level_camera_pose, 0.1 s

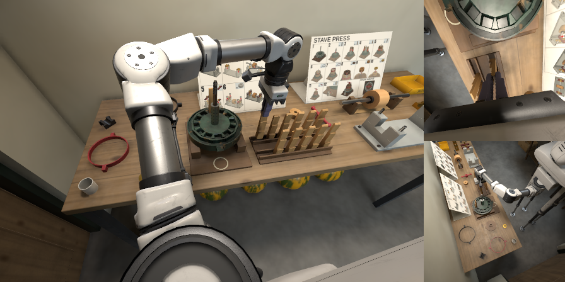R 187 415 489, -1 100 0, -15 0 99, 7. Base. Camera 1418, 0 76 65, 100 0 0
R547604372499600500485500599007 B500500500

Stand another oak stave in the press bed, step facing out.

R540592371499600500505500600000
